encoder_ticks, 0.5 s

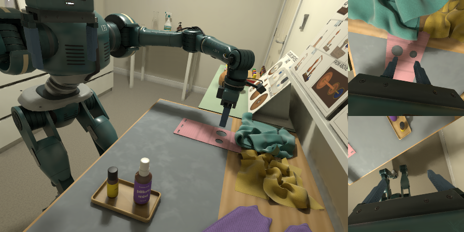R joints 119 53 -78 110 -59 115 -114, 350 -227 276, 0 0 -100, 0 -100 0, 110. L joints 98 22 -97 58 -82 90 -131, 598 172 76, 0 0 -100, 24 -97 0, 44. Torso joints 255. Base. Camera 778 -489 412, -44 77 -47, 82 55 14
3400,2649,1160,3300,1375,3358,753,110,3157,2304,942,2710,1118,3072,561,44,255,0,0,2048

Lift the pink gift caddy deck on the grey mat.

3400,2649,1160,3300,1376,3358,753,110,3122,2297,934,2696,1102,3036,561,41,255,0,0,2048
